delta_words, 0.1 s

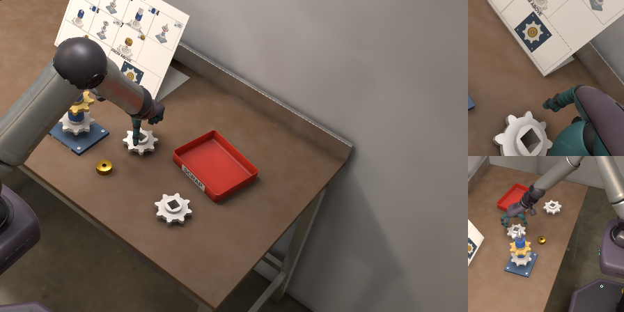R -77 1251 1238, 0 100 0, 21 0 98, 92, tips 15 -8 124, 23 97 127, 6 102 126, -10 40 66, -21 39 60. Camera 1320, 11 73 68, 99 -15 0

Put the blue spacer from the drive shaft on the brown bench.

R left 4 up 43 away 1 cw 2 close 2t500502500i500503499m500497500r500500500l501500499
